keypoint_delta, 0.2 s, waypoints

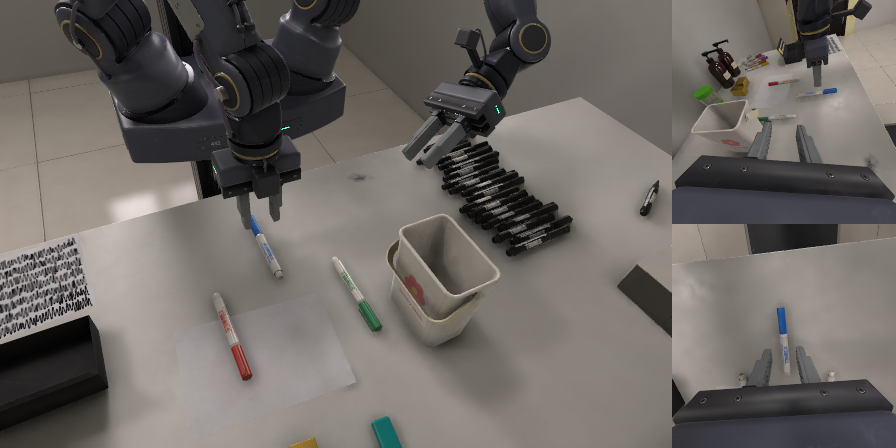R -79 487 468, 0 100 0, 90 0 45, 34. L 154 397 521, -64 50 -58, -47 34 82, 34. Camera 556, 5 73 68, 100 -7 0

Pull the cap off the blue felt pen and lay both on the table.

R505509494 L500500500
